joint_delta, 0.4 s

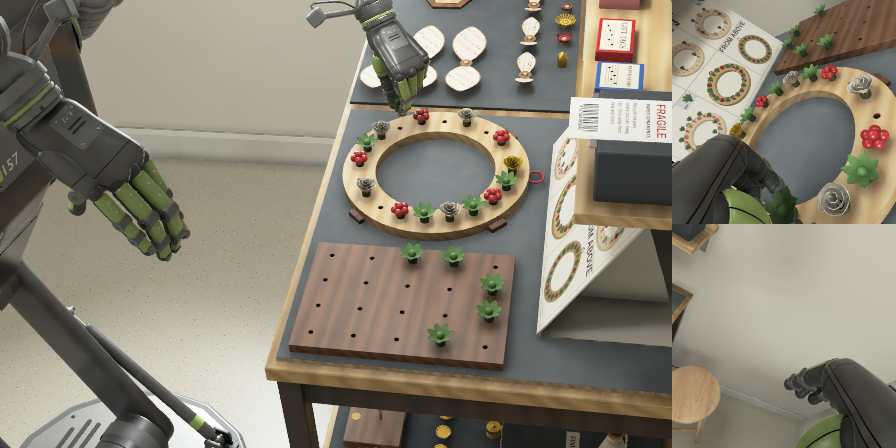R joints 106 45 -51 102 -101 115 -131, 446 -228 499, 0 0 -100, 100 0 0, 96, tips 15 -12 123, 21 106 124, 4 106 125, -13 107 122, -28 104 102. L joints 48 92 -77 84 140 -38 -72, 388 529 77, 4 -3 -100, -85 52 -5, 4, tips 15 -34 123, 16 -60 124, 7 -44 63, -10 -43 56, -22 -42 51. Torso joints 451. Base. Camera 1036 -837 1217, -37 63 -68, 90 43 -9

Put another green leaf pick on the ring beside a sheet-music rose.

R500501500501500500500500 L491487490486521510473496t500493498i501507498m500500500r500501500l500500500 B500500500
